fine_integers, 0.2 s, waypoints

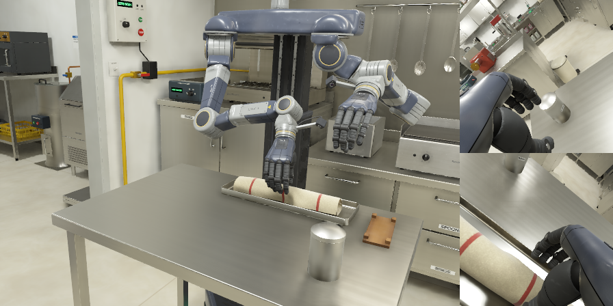R 346 210 55, 0 12 -99, 99 16 2, 71, tips 10 -8 124, 21 77 125, 4 78 125, -12 76 122, -28 77 109. L 438 379 225, 34 0 -94, -94 0 -34, 49, tips 15 -14 124, 21 -79 125, 4 -79 126, -12 -80 122, -28 -81 109. Base. Camera 1314 612 448, -82 -51 -28, -53 85 3
34614,20999,5479,-19803,-23322,-1442,7112,990,-835,12369,2109,7748,12537,425,7806,12509,-1238,7555,12171,-2807,7711,10917,43830,37895,22457,-20336,20374,-3593,4925,1504,-1447,12407,2068,-7862,12546,419,-7884,12551,-1230,-7952,12190,-2751,-8146,10948,0,0,0

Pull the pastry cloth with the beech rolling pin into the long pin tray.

34547,20868,7313,-19807,-23327,-1424,7089,994,-845,12384,2142,7790,12642,429,7813,12505,-1233,7609,12153,-2801,7731,10915,43829,37871,22482,-20336,20374,-3597,4990,1515,-1425,12401,2060,-7944,12540,394,-7950,12573,-1314,-7977,12154,-2740,-8144,10949,-5,-2,1
